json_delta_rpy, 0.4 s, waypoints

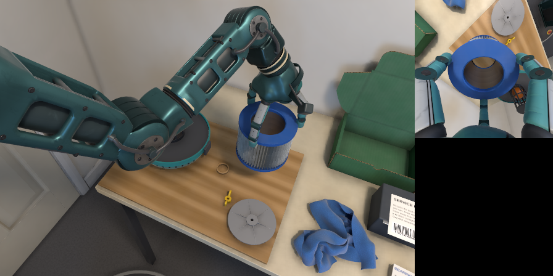R 526 -220 245, 1 0 -100, -36 93 0, 128, tips 0 -72 154, 62 36 154, -64 37 154. Base. Camera 51 -294 747, 57 28 -78, 43 -90 -1

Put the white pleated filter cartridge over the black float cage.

{"arm": {"position": {"x": -3.4, "y": 57.5, "z": 81.7}, "rotation": {"roll": 0.1, "pitch": 0.4, "yaw": 5.9}, "grip": 0.77, "thumb": {"thumb_x": 0.0, "thumb_y": 23.4, "thumb_z": 1.4}, "index": {"index_x": -31.7, "index_y": -18.3, "index_z": 0.4}, "middle": {"middle_x": 33.8, "middle_y": -19.6, "middle_z": 0.7}}, "base": {"forward": -0.1, "left": 0.0, "turn_left": 0.0}}
